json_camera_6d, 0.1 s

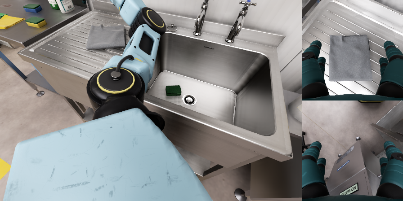R 427 302 111, 0 60 80, -34 -75 56, 112, tips 19 -66 131, 19 66 131, -19 66 131, -19 -66 131. L -231 -461 592, -6 -10 99, 100 -7 5, 112, tips 19 66 131, 19 -66 131, -19 -66 131, -19 66 131. Camera 1302, 0 -59 -80
{"right": {"position": [0.427, 0.302, 0.111], "rotation": [-0.940, 0.275, -0.205, -0.342, -0.754, 0.560], "gripper": 0.112, "thumb": [0.019, -0.066, 0.131], "index": [0.019, 0.066, 0.131], "middle": [-0.019, 0.066, 0.131], "ring": [-0.019, -0.066, 0.131]}, "left": {"position": [-0.231, -0.461, 0.592], "rotation": [-0.061, -0.993, -0.104, 0.997, -0.066, 0.049], "gripper": 0.112, "thumb": [0.019, 0.066, 0.131], "index": [0.019, -0.066, 0.131], "middle": [-0.019, -0.066, 0.131], "ring": [-0.019, 0.066, 0.131]}}

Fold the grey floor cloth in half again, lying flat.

{"done": true}
